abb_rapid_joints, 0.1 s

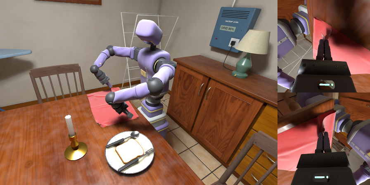R joints 100 53 -116 94 -60 88 -54, 289 -199 52, -57 17 -80, -82 0 58, 1. L joints 100 41 -117 86 -55 85 -51, 317 149 53, -57 -17 -81, 82 0 -57, 2. Torso joints 273. Camera 623 753 596, -46 -73 -51, -86 50 6
T_ROB_R: MoveAbsJ [100.3,53.5,-116.2,94.2,-60.3,87.7,-53.6], vmax, fine, tool0;
T_ROB_R: g_MoveTo 1.4;
T_ROB_L: MoveAbsJ [100.4,40.9,-116.5,86.3,-55.0,85.4,-51.1], vmax, fine, tool0;
T_ROB_L: g_MoveTo 1.6;
Set_torso [272.6];

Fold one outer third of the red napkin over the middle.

T_ROB_R: MoveAbsJ [96.6,49.1,-117.2,86.3,-59.5,86.7,-58.0], vmax, fine, tool0;
T_ROB_R: g_MoveTo 0.0;
T_ROB_L: MoveAbsJ [95.7,36.5,-116.6,77.3,-54.7,86.0,-55.4], vmax, fine, tool0;
T_ROB_L: g_MoveTo 0.0;
